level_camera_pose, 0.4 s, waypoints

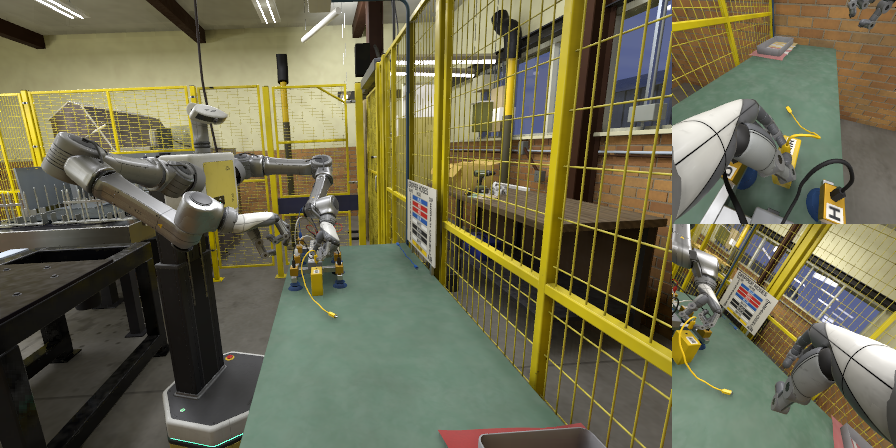R -158 257 859, 43 88 21, 79 -48 39, 12, tips 16 30 123, 18 71 124, 7 47 81, -11 43 72. L -90 398 1184, -50 83 -27, -59 -10 80, 2, tips 18 -37 122, 19 -63 124, 7 -48 67, -11 -47 60. Base. Camera 1369, -1 22 98, 100 4 0
R460564465543588521579452539012t500500500i500500500m500500500r500500500 L478600546450583473441490580002t500500500i500500500m500500500r500500500 B500500500

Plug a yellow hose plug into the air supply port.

R461564465543588522579452539013 L478601547446579470446494584000t501494498i501505498 B500501499
